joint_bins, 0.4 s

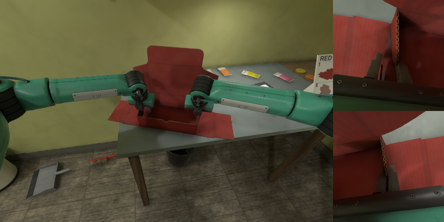R joints 86 28 -93 98 -118 81 -99, 661 -91 37, 40 -6 -91, -13 -99 1, 2. L joints 89 36 -97 98 -110 70 -121, 672 151 30, 35 -4 -94, -11 -99 0, 31. Torso joints 529. Base. Head 5 43. Camera 136 7 526, 73 6 -68, 8 -100 0

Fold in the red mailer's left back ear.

128 128 128 128 128 128 128 7 128 128 128 129 128 128 128 57 128 128 128 128 128 128
